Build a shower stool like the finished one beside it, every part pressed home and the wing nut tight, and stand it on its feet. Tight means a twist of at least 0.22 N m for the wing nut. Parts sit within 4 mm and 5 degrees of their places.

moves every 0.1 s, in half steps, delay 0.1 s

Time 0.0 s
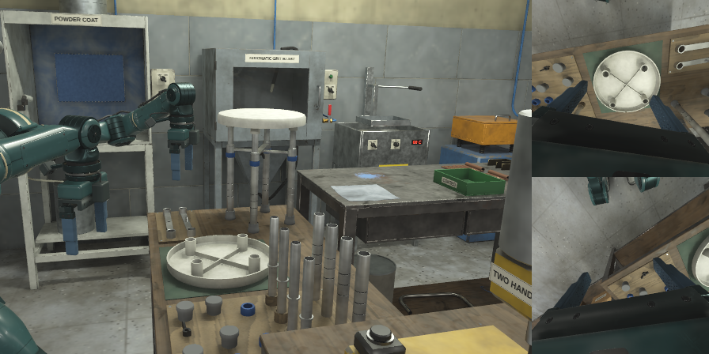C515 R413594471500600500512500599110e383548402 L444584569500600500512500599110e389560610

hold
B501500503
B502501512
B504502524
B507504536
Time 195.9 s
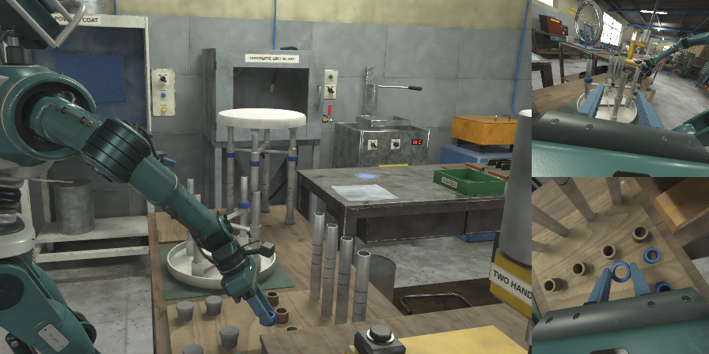C515 R504635477553585497494500400033e441540434 L421592627568500427427501432056e319553662

R503406501
R500410504
R500414509e470494482 Le502498499
R498422517
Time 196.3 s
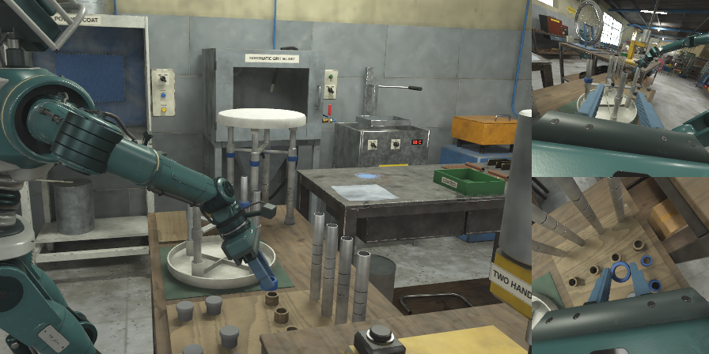C515 R504615477553585497494500400033e432536428 L421591627568500427427501432056e318554662

R498428526
R497438533
R497440542500498500500
R495450550500494500500
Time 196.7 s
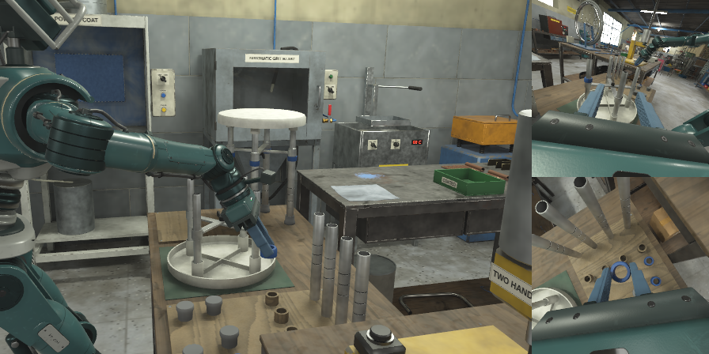C515 R504600483553585497495500400033e430536426 L421592627568500427427501432056e318554662

R494456557500490500500
R493462563499488498500
R492468570500486500500
R492476579500488500500
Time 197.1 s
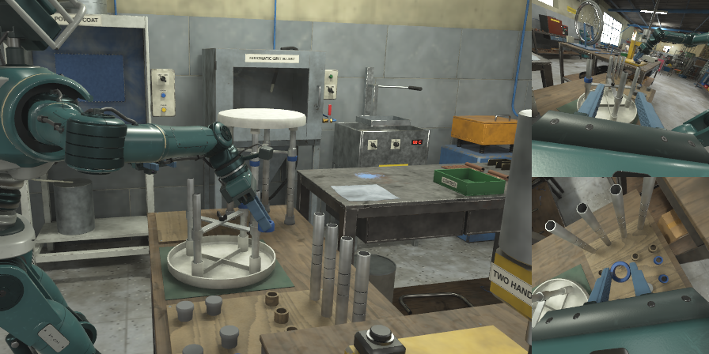C515 R502590498553585502504500400033e437537431 L421592626568500427427501432056e318554662

R493484585500488500500
R492488592500486500500
R492490592500486500500
R491492593500488500500
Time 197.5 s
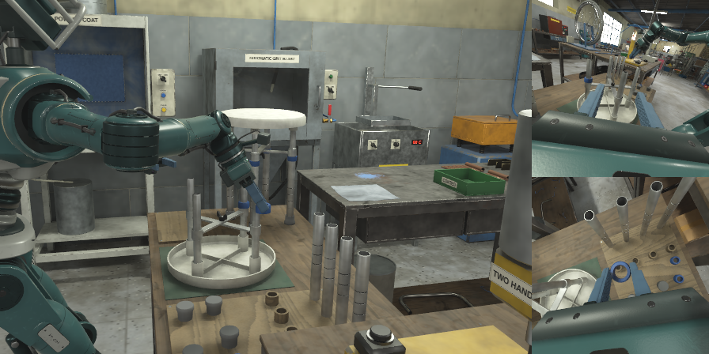C515 R500587514552585506512500401033e446537439 L421592627568500427427501432056e318554662

R490492596500488500500e553498567 Le500500500
R492492595502488499500
R492492595502488499500
R492492595500486500500
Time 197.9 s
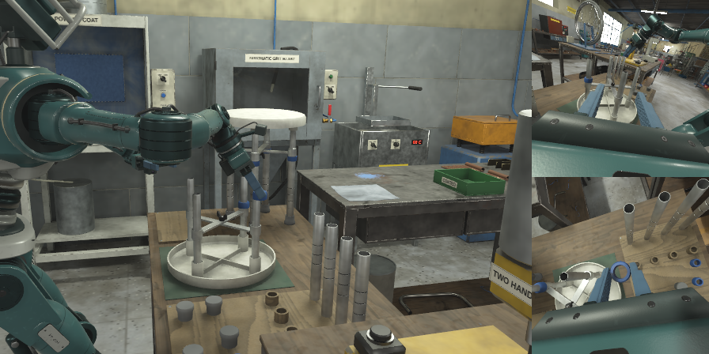C515 R498586535552585511521500402033e457538453 L421592627568500427427501432056e318554662

R492490595500486500500
R490488596500488500500e532492578
R490492592502488499500
R491504573502490499500
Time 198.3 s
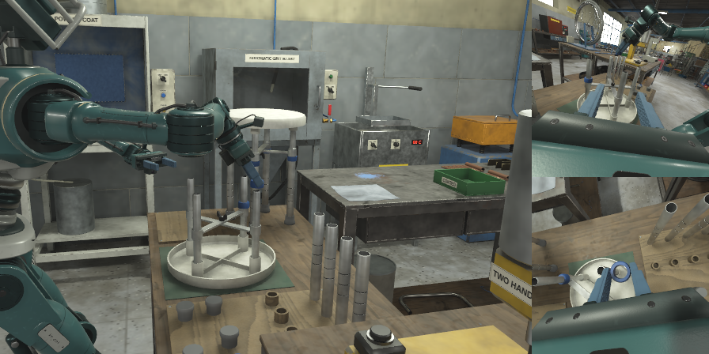C515 R496584555550585515530500405033e465537470 L421591627568500427427501432056e318554662

R494516548500492500500
R497524524
R498528508
R498518501
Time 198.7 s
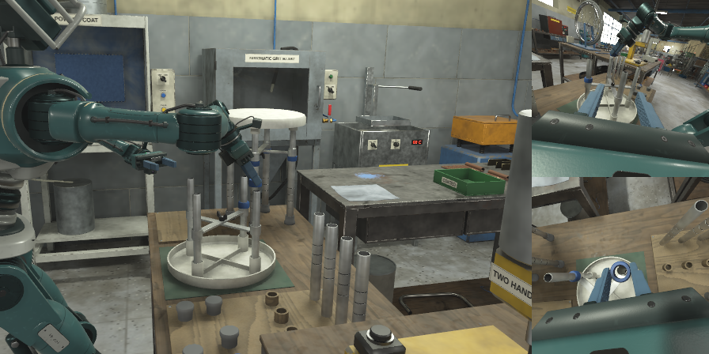C515 R495587564550585518534500406033e467538479 L421592627568500427427501432056e318554662

R500506500
hold
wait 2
R504500500
R509500500
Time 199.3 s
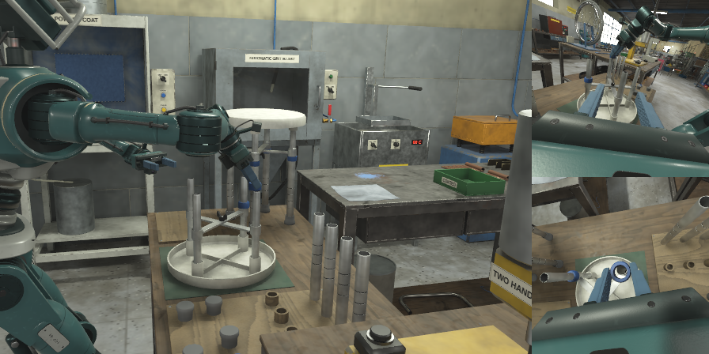C515 R495589564550585518534500406033e467539480 L421592627568500427427501432056e318554662

R507502501
R503504501
R500506500
R500508500
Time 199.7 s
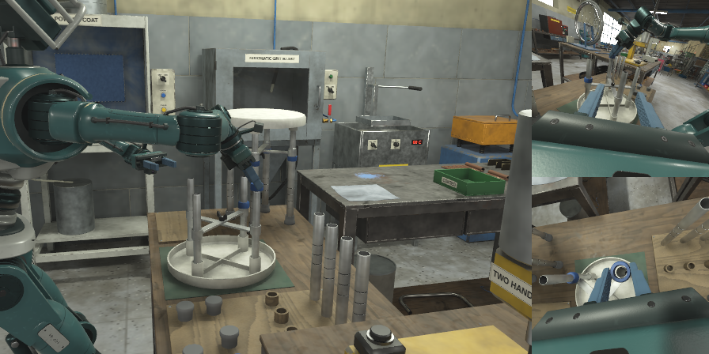C515 R496590564550585518534500406033e467540480 L421592627568500427427501432056e318554662

R500508500
R500508500
R500506500
R500506500
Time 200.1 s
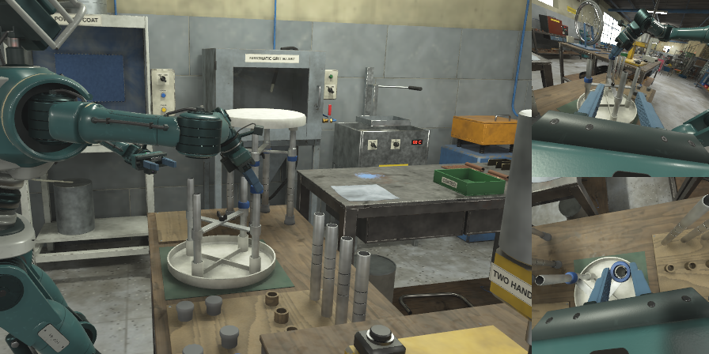C515 R496591564550585518534500406033e467540480 L421592627568500427427501432056e318554662

R501506502
R501506502
hold
hold
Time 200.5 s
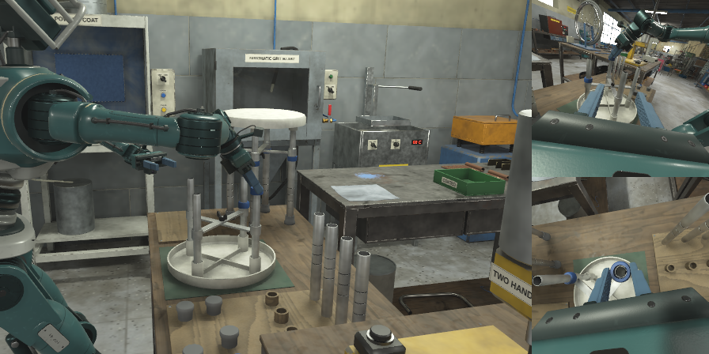C515 R496592565550585518534500406033e467541480 L421591626568500427427501432056e318554662

hold
R500508500
R500514500
R501516502
R501516502
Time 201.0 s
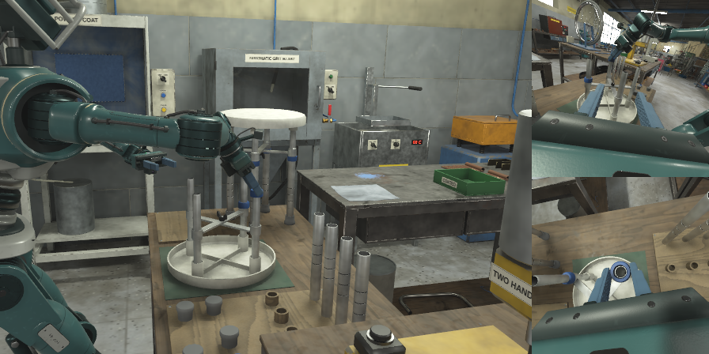C515 R496594565550585518534500406033e467542480 L421592627568500427427501432056e318554662

R500522500
R502530499
R502532499
R500530500
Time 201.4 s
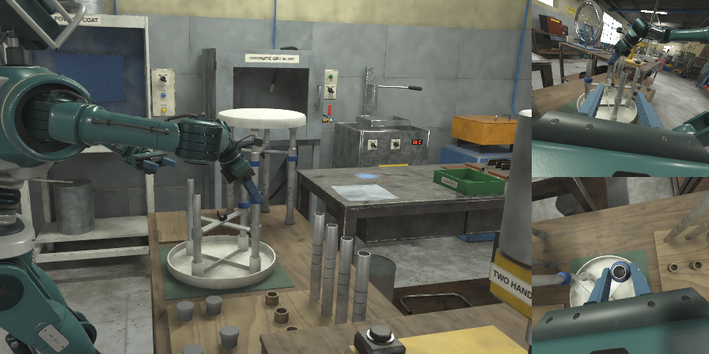C515 R496599564550585518534500406033e467544480 L421592627568500427427501432056e318554662

R500530500
R500532500e500506504
R501530502
R500530500
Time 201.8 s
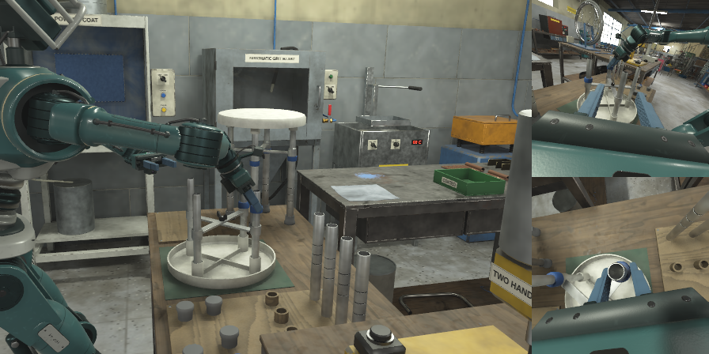C515 R496606564550585518534500406033e467546481 L421592627568500427427501432056e318554662

R500532500
R500532500
R500522500
R500516500
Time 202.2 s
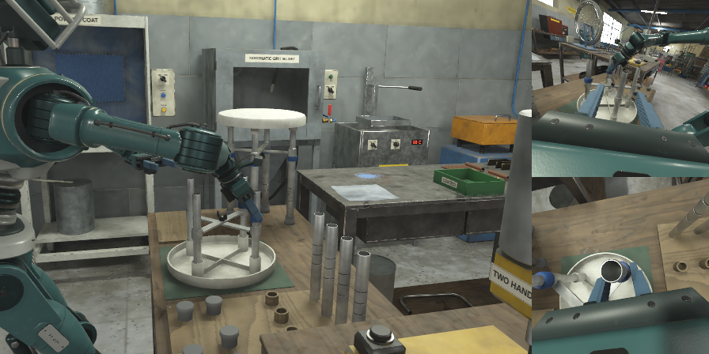C515 R496612564550585518534500406033e467549482 L421591627568500427427501432056e318554662

R502512499
R502510499
R500510500
R500510500
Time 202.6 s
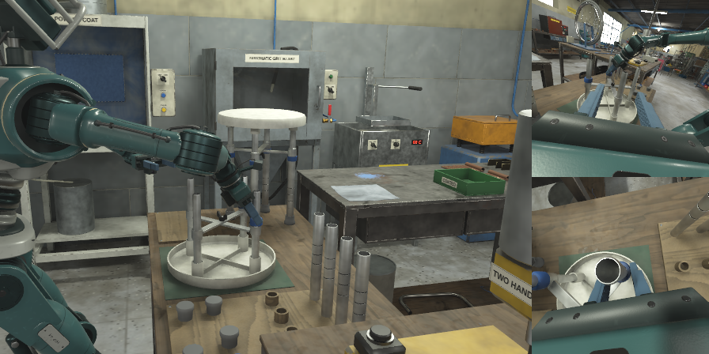C515 R496615564550585518534500406033e467550482 L421591627568500427427501432056e318554662

R500510500
R500514500
hold
R503516501
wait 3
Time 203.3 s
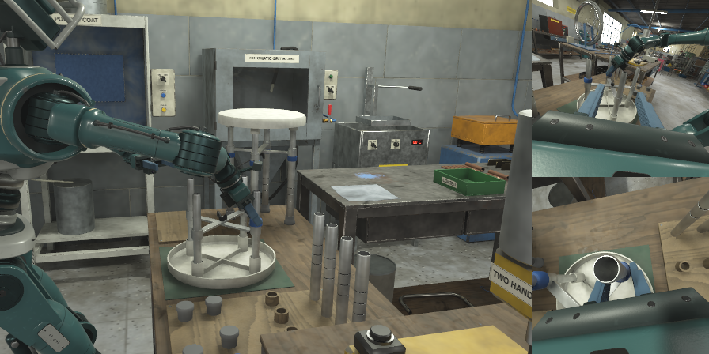C515 R496615564550585518534500406033e466550482 L420591626568500427427501432056e318554662

R502512499
R502506499
R501502502
R501498502
R501496502
hold
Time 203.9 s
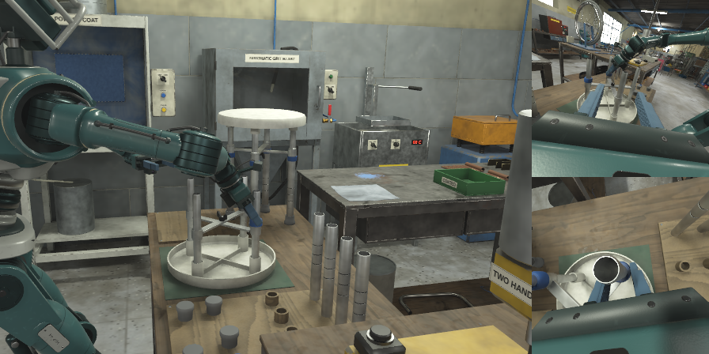C515 R496615564550585518534500406033e466550482 L421592626568500427427501432056e318554662

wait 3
R501492502
hold
R501490502
hold
hold
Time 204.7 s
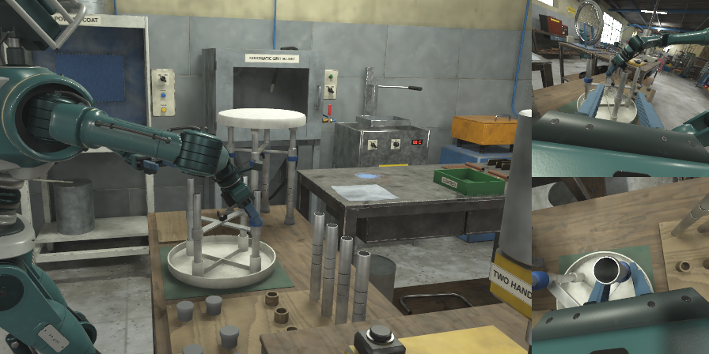C515 R496615565550585518535500406033e467550482 L421592627568500427427501432056e318554662

hold
R502498499
R500502500
R499504498
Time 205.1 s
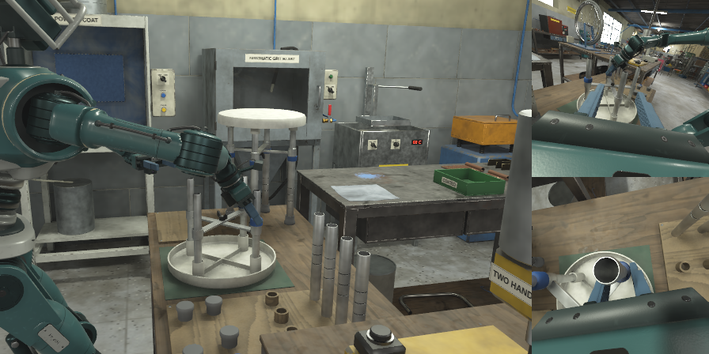C515 R496615565549585518535500406033e467550482 L421592627568500427427501432056e318554662

R499504498
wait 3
R499506498500502500518
hold
hold
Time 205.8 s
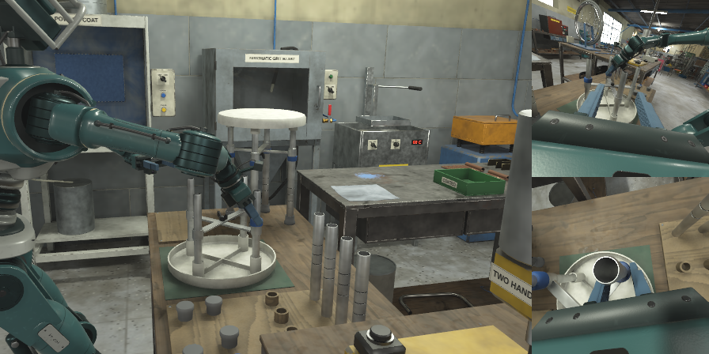C515 R496615565550585519535500406034e466550482 L420592627568500427427501432056e318554662

hold
hold
hold
R500498500
R498486501
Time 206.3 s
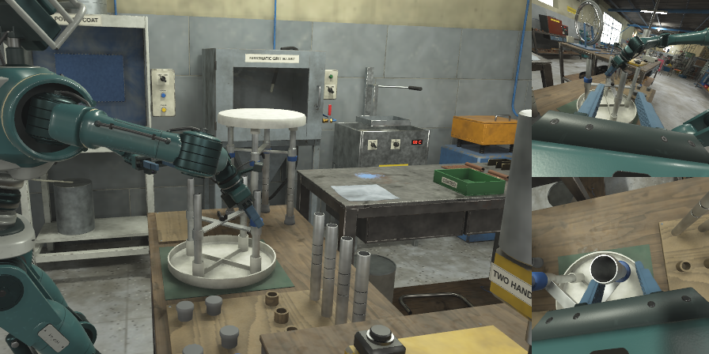C515 R496616565550585518534500406051e466551482 L421592626568500427427501432056e318554662

R498470501
R500452500e503474494
R503436501
R501422502
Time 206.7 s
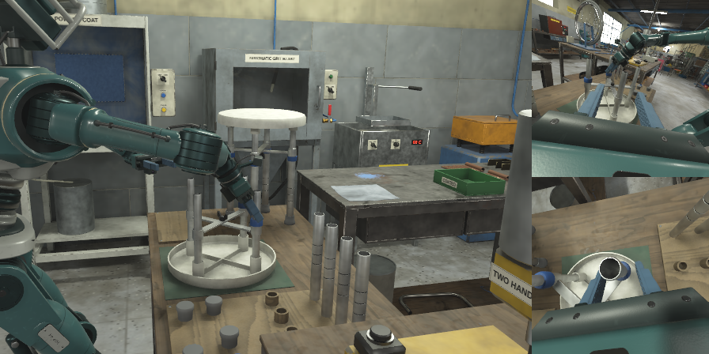C515 R496610565550585518534500406051e467548481 L421592627568500427427501432056e318554662

R500412500
R500410496
R501416486
R505440463500504500500
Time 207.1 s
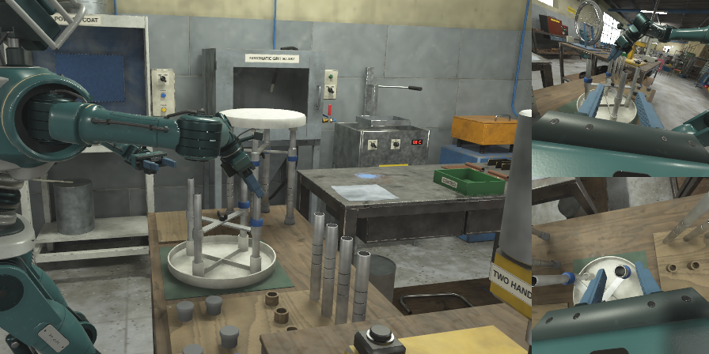C515 R496592564550585518534500406051e467541479 L421591627568500427427501432056e318554662

R508464439500510500500e488480452
R510486420500514500500
R509496409500514500500
R510502404498514501500
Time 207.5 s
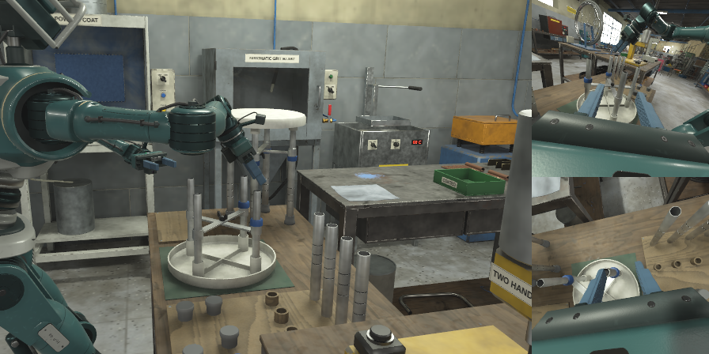C515 R497583553551585515528500404051e465537469 L421591626568500427427501432056e319553662

R512502403498514501500
R513502400500514500500
R510502400500514500500
R512502399500514500500
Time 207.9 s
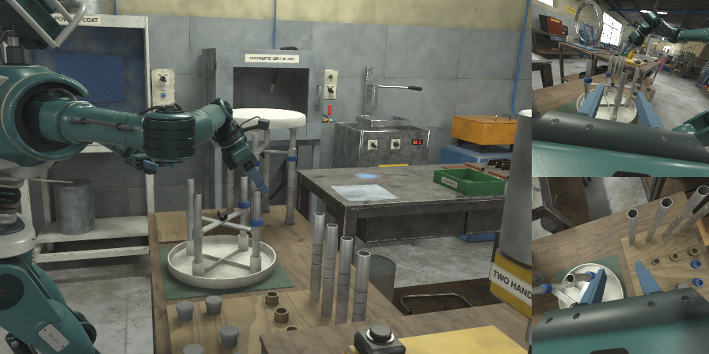C515 R500583532552585510518500402051e457537453 L421592627568500427427501432056e319553662

R513502400500514500500
R514504402500514500500
R513504400498514501500
R513502400498514501500
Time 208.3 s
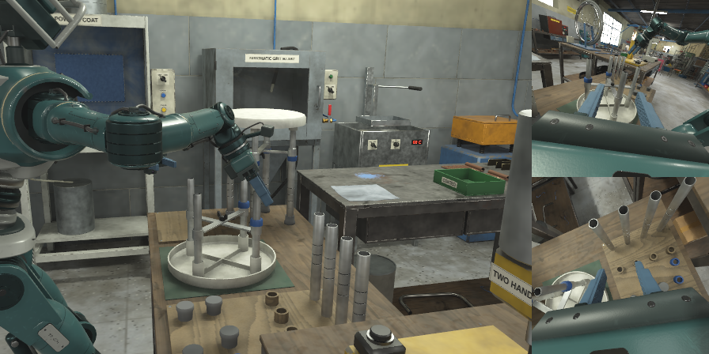C515 R503584510553585505508500400051e445536438 L421592627568500427427501432056e319553662

R514502398500514500500e442502454
R512502399500514500500
R509504402500514500500
R510510411500514500500e452500473 Le502500499
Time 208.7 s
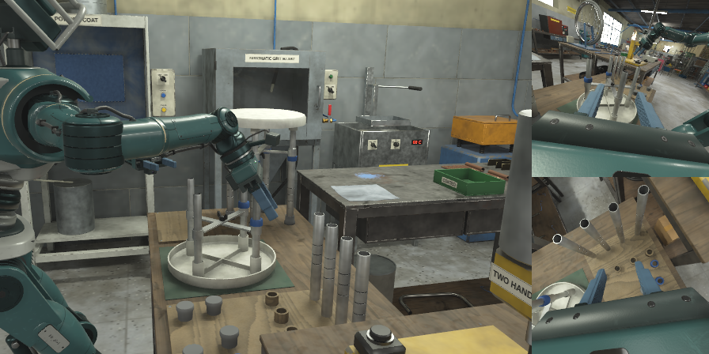C515 R506584488553585499498500400051e433536428 L421592627568500427427501432056e318554662

R509518418500514500500
R507526428499514498500
R506538434498514501500
R506544447500510500500
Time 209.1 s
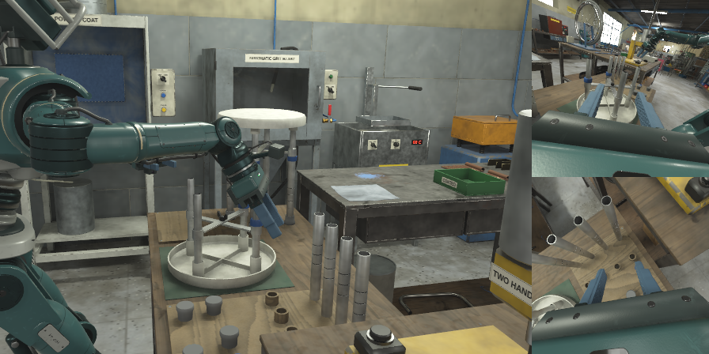C515 R507588471553585493487500401051e424536423 L421592627568500427427501432056e318554661

R505552454500506500500
R505560466
R502570474
R501580484
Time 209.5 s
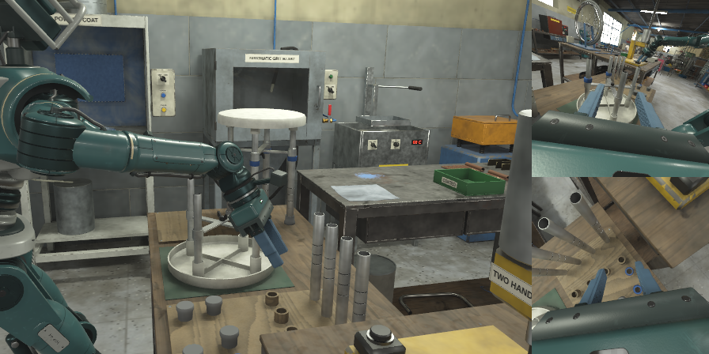C515 R509599461552585491482500402051e421535422 L421592626568500427427501432056e318554661

R499588494
R499594498
R498598501
R497600499
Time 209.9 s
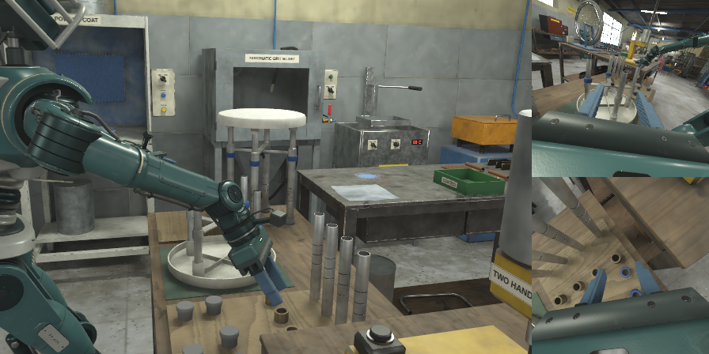C515 R509618458552585491482500402051e427536425 L421592627568500427427501432056e318554661

R497598499
R499586498
R502570499
R502548499
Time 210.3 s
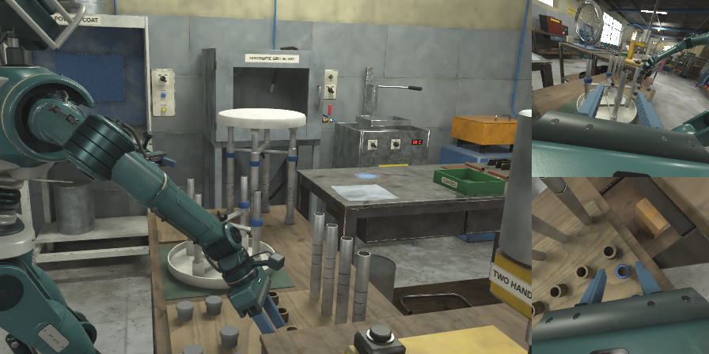C515 R509638458552585491483500402051e437539431 L421592627568500427427501432056e318554661

R500532500
R500516500
R501506502
hold
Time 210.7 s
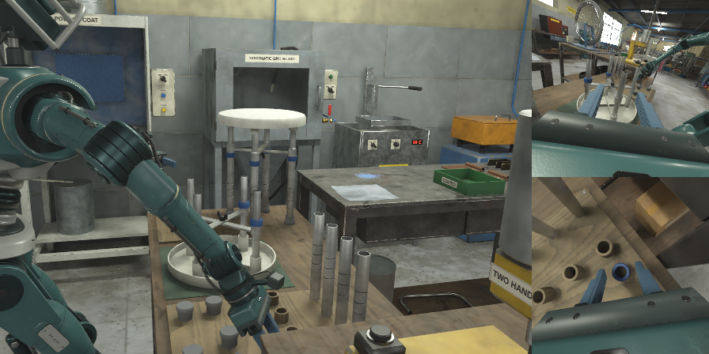C515 R509646458552585491483500402051e442542435 L421592627568500427427501432056e318554661

hold
R501506502
R502512504
R502516504
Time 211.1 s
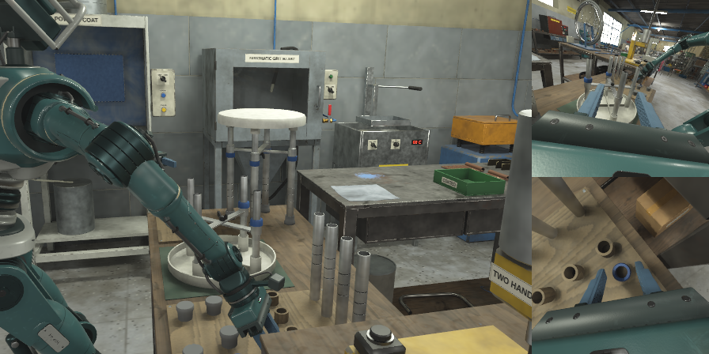C515 R509647459552585491482500402051e442542435 L421592627568500427427501432056e318554661

R501518502
R500518500
R500514500
R501510502
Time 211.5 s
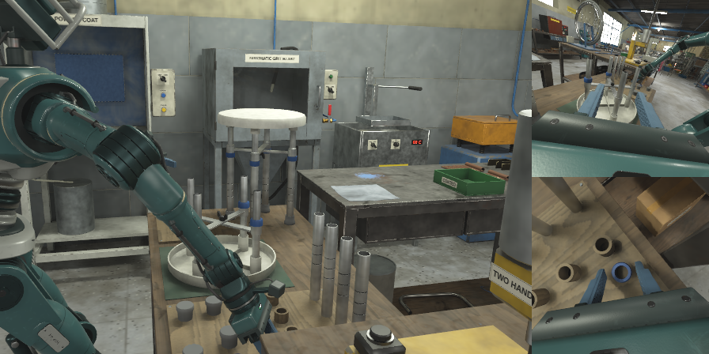C515 R509651459552585491482500402051e444544437 L421592627568500427427501432056e318554661

hold
R500502500
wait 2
R500500500500500500460
R500500500500500500460
